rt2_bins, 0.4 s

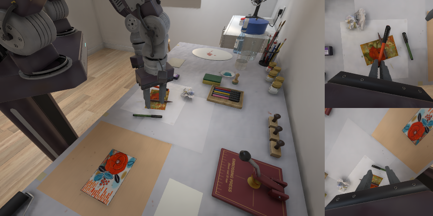R 369 -311 119, -3 11 -99, -99 -15 1, 46. L 401 -122 78, 9 -15 -98, -87 -50 0, 9. Camera 257 -728 482, 24 70 -68, 94 -34 -2

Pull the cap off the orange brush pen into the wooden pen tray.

0 182 174 138 136 130 183 182 128 128 128 128 128 128 255
